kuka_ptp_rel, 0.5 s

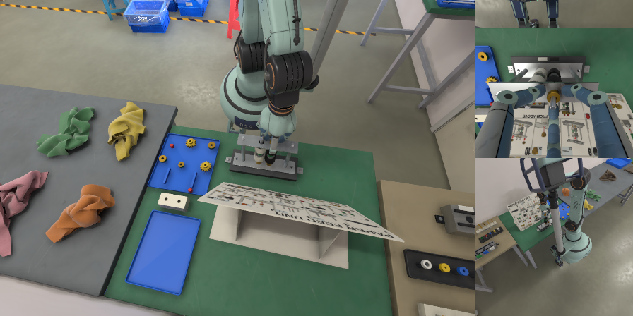R joints -21 -13 132 -5 50 -36, 260 99 931, 0 0 -100, 50 86 0, 31, tips 0 -23 147, 19 11 147, -21 12 147. Torso joints 155. Base. Camera 626 71 1484, -47 -11 -88, -18 98 -3

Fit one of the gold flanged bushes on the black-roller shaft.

PTP_REL {A1 -0.07, A2 -0.42, A3 -0.35, A4 0.04, A5 0.76, A6 -0.01}
GRIP(20.9)
SET_thumb({thumb_x 0.0, thumb_y 5.5, thumb_z 0.0})
SET_index({index_x -4.6, index_y -3.1, index_z 0.0})
SET_middle({middle_x 4.6, middle_y -2.6, middle_z -0.3})
